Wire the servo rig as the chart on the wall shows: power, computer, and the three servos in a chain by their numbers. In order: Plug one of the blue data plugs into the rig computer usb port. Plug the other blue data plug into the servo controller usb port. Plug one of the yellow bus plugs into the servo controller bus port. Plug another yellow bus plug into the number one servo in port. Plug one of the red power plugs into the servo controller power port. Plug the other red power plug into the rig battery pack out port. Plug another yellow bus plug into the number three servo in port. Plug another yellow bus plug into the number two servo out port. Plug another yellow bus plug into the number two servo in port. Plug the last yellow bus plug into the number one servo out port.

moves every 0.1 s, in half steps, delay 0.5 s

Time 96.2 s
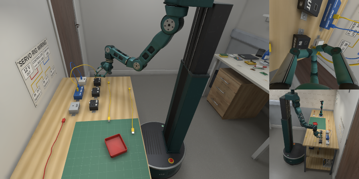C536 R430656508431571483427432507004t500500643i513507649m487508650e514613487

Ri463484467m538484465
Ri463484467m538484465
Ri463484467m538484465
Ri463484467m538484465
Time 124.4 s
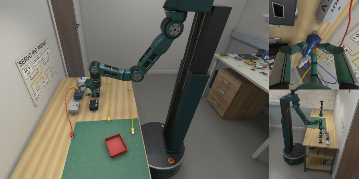C536 R418659458430570514430429501036t500466655i520512653m480511652e511619459

R497480433454530484500
R495480431454528480500
R493480430457528476500
R491480430457526472500
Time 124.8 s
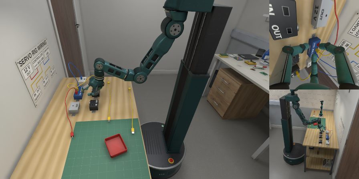C536 R424654451432573510432433528034t500474653i522513653m479512652e513621459

R492482428457526472500
R494482426458526470500
R494480426458526468500
R492480426458524468500
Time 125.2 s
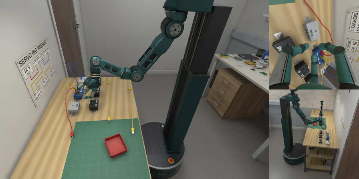C536 R424650436442582499437456564034t500475652i522513653m478513652e507617457

R492482426458524468500
R494482428458526468500
R494482428460526466500
R494482428460526466500
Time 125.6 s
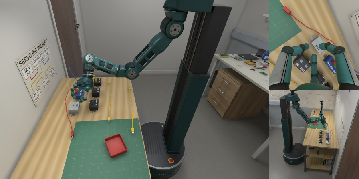C536 R422646420459589482447493584034t500475652i522513653m478513652e499611456

R494484428462526467500
R495486437466524469500
R495488445469520474500
R498490457477516479500
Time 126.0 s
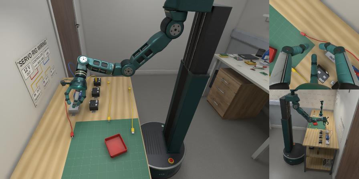C536 R421642403476588460467531589034t500475652i522513653m478513652e494606454

R498492469484512484500
R498496484491506493500
hold
hold
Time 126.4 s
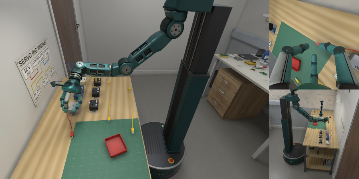C536 R420638387487579440495560580034t500475652i522513653m478513652e491602450

hold
R500504500
R500514500e500512500
R500526500e500528500
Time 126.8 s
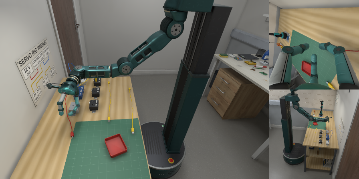C536 R419636380491572431510570571034t500475652i522513653m478513652e490601448

R500540500e500540500
R500550500e500542500
R500554500e498540500
R500548500e498540500
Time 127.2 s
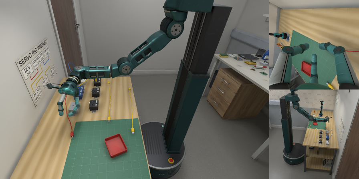C536 R419636380491571431509570571034t500475652i522513653m478513652e490601448

R500540502e500542500
R500538502e500542500
R500538500e500542500
R500540500e500542500
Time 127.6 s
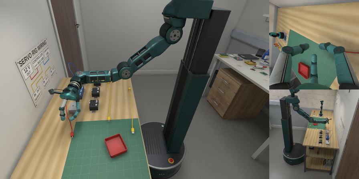C536 R419646380491572431509570571034t500475652i522513653m478513652e490608448

R500542500e500542500
R500542500e500540500
R500538500e500540500
R500528500e502542500
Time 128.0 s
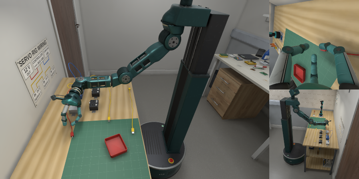C536 R419655380491572431509570571034t500475652i522513653m478513652e490617449

R500514500e502530500
R500504500
hold
hold
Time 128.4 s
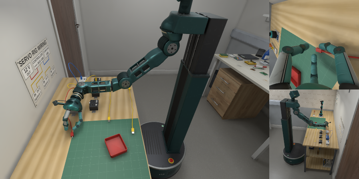C536 R419664380491572431509570571034t500475652i522513653m478513652e490626448

hold
hold
hold
hold
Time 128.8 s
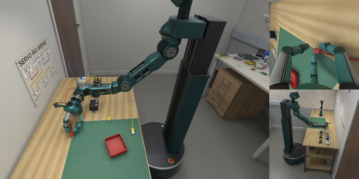C536 R419667380491572431509570571034t500475652i522513653m478513652e490632449

R509510491
R514522486
R512528487
R505526495
R500518500
R500512502
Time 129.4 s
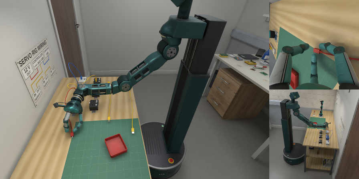C536 R419667380491572431509570571034t500475652i522513653m478513652e490632449

R500512502500502498500
Ri502501501
Rm498501501
Rt500505500i497498501m503498501
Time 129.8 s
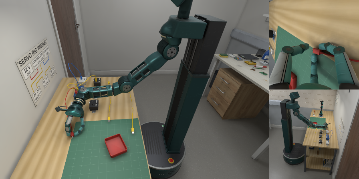C536 R421672378491571431509570571033t500475652i521512652m479512652e491633447

Rt500511500i492495501m508495501
Rt500511500m509495501
Rt500507497i492495496m508495496
Rt500513491i480489486m519489486
Rt500519486i471483476m528484476
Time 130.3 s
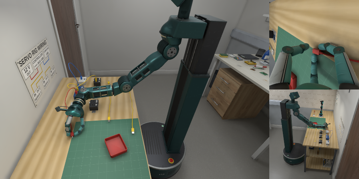C536 R421672378490571430510571570032t500475652i520512652m479512652e491633447

Rt500518487i470483474m530483475
Rt500512491i468481471m532482472
Rt500504497i467481470m533481470
Rt500503499
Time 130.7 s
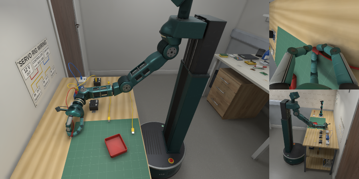C536 R421673378490571430510570570015t500486652i515508653m485509653e491633448

Rt500502500
hold
hold
Rm534481470
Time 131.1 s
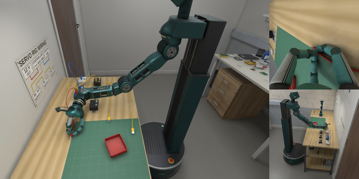C536 R421673378491571430510570570005t500503639i513507650m487508650e491633447

Rt500501500m534481470
Ri466482470m534481470
Ri466482470m534482469
R502500500i466482470m534482469
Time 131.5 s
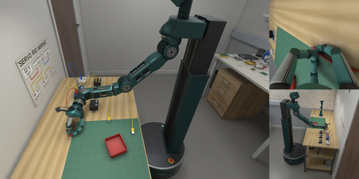C536 R421673378491571431510570571006t500503639i513507650m487508650e491633447

R502490500i466482469m534482469e500488500
R500476500i466482469m534482469e498472500
R498462500i466482470m534482469e498460500
R500452500t500500501i466482470m534482469e500460500
R500446500i466482470m535482469e502460500
R502450500i466482469m535482469e502460500
R500456500i466483469m535482469e500458500
R500458500i466483469m535482468e498458500
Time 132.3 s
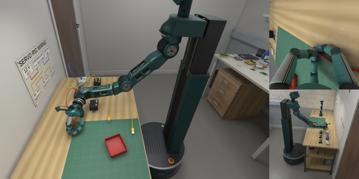C536 R421671378491571431510570571006t500503639i513507650m487508650e491630447

R500458500i465483469m535482468e500458500
R500458500i465483469m535482468e500456500
R500456500t500499502i465483469m535483468e500456500
R500456500i465483469m535483468e498456500
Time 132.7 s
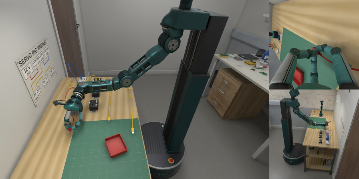C536 R421660378491571431510570571006t500503639i513507650m487508650e492622448

R500460500i465483469m535483468e498456500
R500458500i465483469m535483468e500458500
R500458500i465483469m535483468e500458500
R500462502i465483469m535483468e498458500
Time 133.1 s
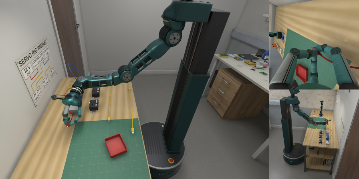C536 R421651378491571431510570571006t500503639i513507650m487508650e492612448

R500468502i465483469m536483468e498456500
R500480500i465484469m536483468e498468500
Ri465484469m536483468
Rt500498502i465484468m536483467
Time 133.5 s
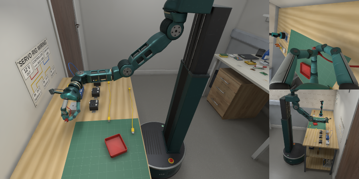C536 R421641378491571431510570571005t500503639i513507650m487508650e492603448

R500500500i464484468m536483467
Rt500498503i464484468m536483467
Ri464484468m536483467
R499500506501498504500i464484468m536483467
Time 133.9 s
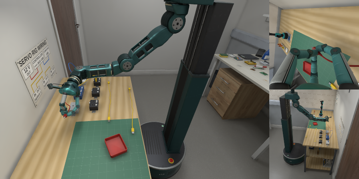C536 R421635378491571431510570571005t500503639i513507650m487508650e491594448

R495504520509492511500t500500501i464484468m536483467
R491508533516486518500i464484468m536483467
R490508547523480525500i464484468m536483467
R488512557528478530500i464484468m536483467
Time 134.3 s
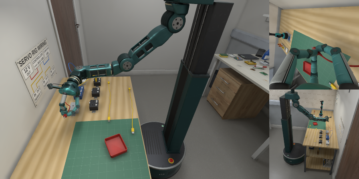C536 R421635378491571431510570571005t500502640i513507650m487508650e491594447

R485514563530474532500i464484468m536483467
R485516565532472533500i464484468m536483467
R485514567534472535500i464484468m536483467
R485516567534470533500i464484468m536483467
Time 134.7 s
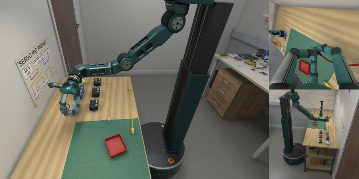C536 R420636382489575434501566575004t500501641i513507650m487508650e490593449

R485518567534470533500i464484468m536483467
R485516565536470533500i464484468m536483467
R488518561536470531500i464484468m536483467
R488518559534470531500i464484468m536483467
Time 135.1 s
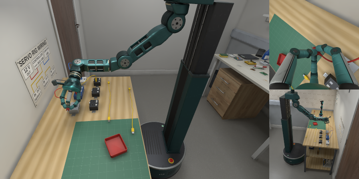C536 R417639396480584449472545585004t500501641i513507650m487508650e488592452

R488520557534468531500i464484468m536483467
R489522551536468531500i464484468m536483467
R490524543536468531500i464484468m536483467
R493528533536466529500i464484468m536483467
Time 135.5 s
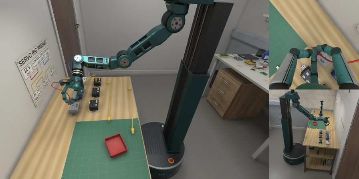C536 R414643410468588466446512583004t500501641i513507650m487508650e488593455

R497530520536466529500i464484468m536483467
R501530510534468529500i464484468m536483467
R502530502531470526500i464484468m536483467
R502526500527472522500t500500501i464484468m536483467
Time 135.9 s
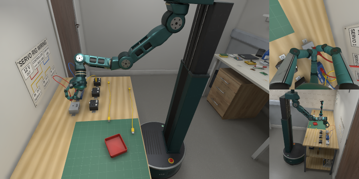C536 R411647423453586480429477567004t500501641i513507650m487508650e491595456

R502520498522478517500i464484468m537483467
R500514500514486512500i464484468m537483467
R500508500507494507500i464484468m537483466
Ri464484468m537483466
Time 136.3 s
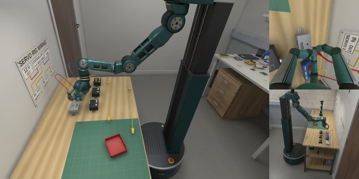C536 R410654429439579488424447537004t500501641i513507650m487508650e497601454

Ri464484468m537483466
Ri464484468m537483466
Ri464484468m537483466
Ri464484468m537483466
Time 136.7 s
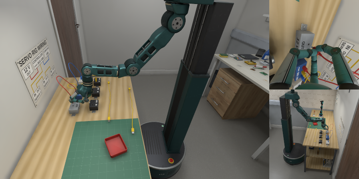C536 R410658429431572489427433515004t500501641i513507650m487508650e501604452

Ri464484468m537483466
Ri464484468m537483466
Ri464484468m537483466
Ri464484468m537483466
Ri464484468m537483466
R500502500502500500500i464484468m537483466
R498510500504500499500t500499501i464484468m537484466
R498516500505500497500i464484468m537484466
R498516500i464484468m537484466
R498514500i464484468m537484466
R500512500i464484468m537484466
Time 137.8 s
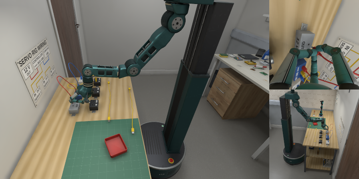C536 R410658429430571490428432514004t500501641i513507650m487508650e502605452

R500512500i464484468m537484466
R502512500i464484468m537484466
R502516500i464484468m537484466
R502520500i464484468m537484466
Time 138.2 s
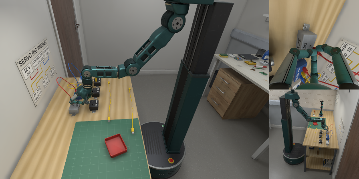C536 R410661429432572492427432512004t500501641i513507650m487508650e500604451

R502520500i464484468m537484467
Ri464484468m536484467
R504518501503500496500i464484468m536484467
Ri464484468m537484467
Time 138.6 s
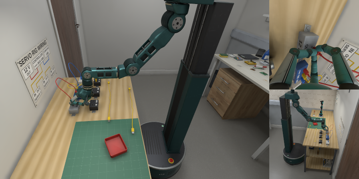C536 R409663429431572492428432512004t500501641i512507650m487508650e500603451

Ri464484468m537484467
Ri464485468m536484467
R504522501i464485469m536484468
R506528501i464485469m536484467
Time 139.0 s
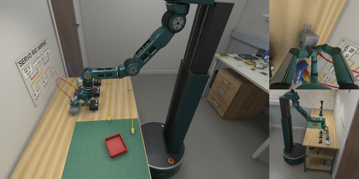C536 R409664429430571491428431512004t500501641i512507650m487508650e500603451

R506532501i464485469m537484467
R506536501t500506495i468481472m532481472
R506530503t500507495
hold
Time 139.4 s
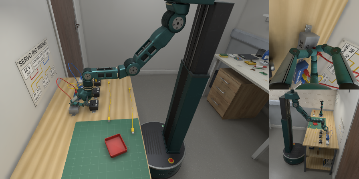C536 R409664429430571492428431512004t500501641i512507649m487508650e500603451

Rt500506496
hold
hold
R502514500t500503498i480489487m520488487
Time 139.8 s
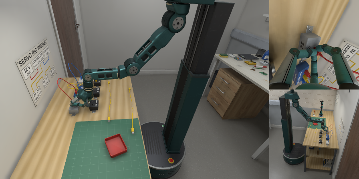C536 R410666429430571492429431512004t500501641i513507649m487508650e500603451

R500504500t500501500i498499499m502499499
R498502500t500499500i501500500m499500500
Rt500498500m499500500
R500500500t500497501i501500500m499500500
R502494500
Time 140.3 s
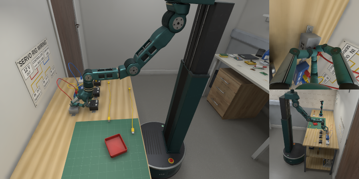C536 R410666429430571492429431511005t500502640i513507649m487508650e500603451

R506490501
R510488501
R520486503
R530484504
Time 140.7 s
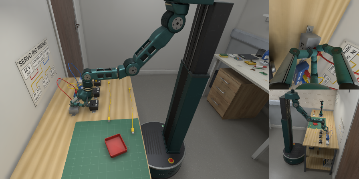C536 R410666428432572492427432511007t500501640i514508650m485509650e500603451

R542484506t500498501m501499500
R550484507t500489506i501501501m499501501
R557480508t500485509i503502502m498501502
R565478511502496502500t500485508m497502502
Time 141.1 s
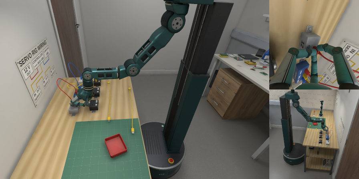C536 R411664429432573492427433511008t500499641i516509650m484509650e501604451

R572476522519480507500t500489505i503502501
R576478537541462514500
R581488554549456513500t500496501
R586500566550458507500t500498501
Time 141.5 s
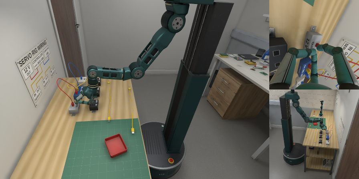C536 R419660430432573492427433511010t500496643i515509650m484509651e510610453

R583506572550462501500
R581510574549466497500
R579514573548470490500
R577516573547470484500
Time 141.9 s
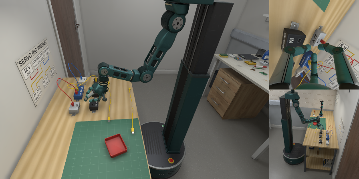C536 R434655434429570492430429491025t500480651i519511652m482511652e524618456

R575518573547472478500
R573518575550474475500
R573518575551474469500
R571518572551474465500
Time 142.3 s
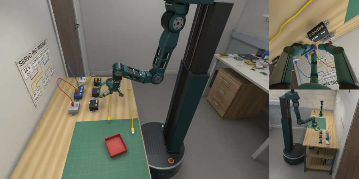C536 R453655449430571497440439447027t500478652i519511652m481511652e543623461

R569518572552476459500
R567516570553478453500
R566516566556478447500
R563518559558478445500
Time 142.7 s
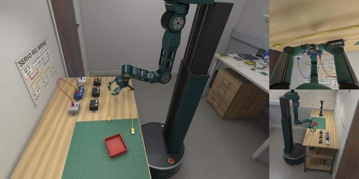C536 R470659465441580509448471420027t500478652i519511652m481511652e556623465

R552518549555480449500
R540514536551482454500
R525512522541484463500
R513510510530488474500
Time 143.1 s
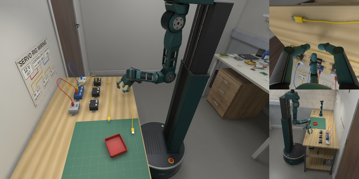C536 R486663481464588532463518409027t500478652i519511652m481511652e563623467

R505506505516494486500
R502502502505498495500
hold
hold
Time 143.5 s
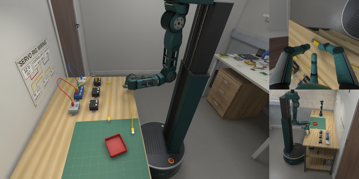C536 R499666492489578562492562422027t500478652i519511652m481511652e563622469

hold
hold
hold
R491512505
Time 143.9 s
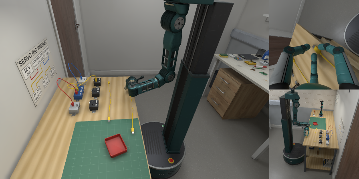C536 R501667494495569572506572431027t500478652i519511652m481511652e562623468

R484524512500498502500
R487528508
R495526503
R500518500
R500510500
Ri502501501m498501501
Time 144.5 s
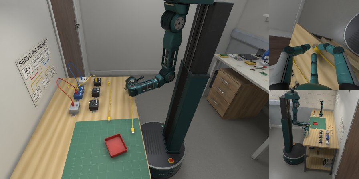C536 R500668495495569572505572431027t500478652i519511652m481511652e561623468

R500508500t500505500i498499502m503498501
Ri494497502
Rt500505500i498499501
Rt500505500i503502501m499501501
